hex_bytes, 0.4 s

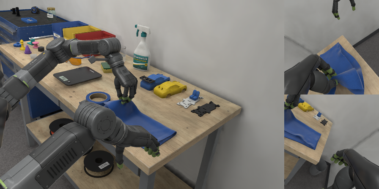R 18 490 534, 11 99 8, 80 -14 59, 80, tips 15 -1 124, 21 94 126, 4 94 125, -13 95 121, -28 96 107. L -37 504 873, 1 100 -1, -73 1 68, 3, tips 15 -34 125, 22 -52 126, 4 -53 125, -13 -47 122, -27 -49 109. Camera 595, 4 47 88, 100 -8 0

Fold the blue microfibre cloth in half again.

8008008008008008002C78008008008008008008008008008008008008008008007FE70B7267E67FE801FFF800800800800800800800800800800800800800800800
